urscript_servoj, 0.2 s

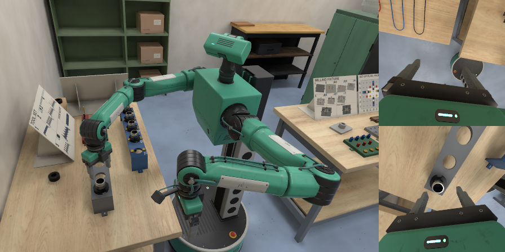R joints 91 -11 -89 49 -89 92 -68, 661 160 194, -2 0 -100, -79 -61 2, 74. L joints 8 100 4 108 103 -98 19, 437 549 305, 0 0 -100, 0 -100 0, 110. Torso joints 624. Base. Camera 640 979 960, -33 -76 -56, -94 34 9
servoj([1.5957, -0.1932, -1.5471, 0.8523, -1.5478, 1.6055, -1.1863]) # right
rq_move(84) # right
servoj([0.1368, 1.7506, 0.0753, 1.8831, 1.8057, -1.7151, 0.3246]) # left
rq_move(0) # left
set_torso([0.624])
set_base([0.000, 0.000, 0.0000])

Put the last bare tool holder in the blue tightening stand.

servoj([1.5753, -0.2328, -1.5657, 0.7861, -1.5687, 1.5746, -1.1588]) # right
servoj([0.1330, 1.7534, 0.0788, 1.8851, 1.8087, -1.7133, 0.3271]) # left
set_base([0.000, 0.000, 0.0001])
